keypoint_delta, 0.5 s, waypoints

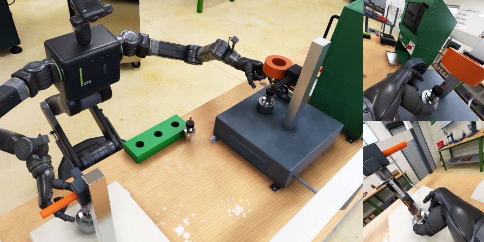R -249 805 495, 87 44 -21, -23 0 -97, 41, tips 15 8 125, 15 85 126, 7 43 74, -10 40 66, -22 39 59. L 368 754 1053, 38 44 -81, -91 2 -41, 45, tips 16 -5 125, 15 -88 126, 7 -43 74, -10 -40 66, -21 -39 59. Camera 962, 4 68 73, 100 -6 0

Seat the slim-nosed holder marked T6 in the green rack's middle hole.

R524504494499500492502500506t500504500i500495500m499500500r500500500l500500500 L486484532502500502495500498t500499500i500499500m500500500r500500500l500500500
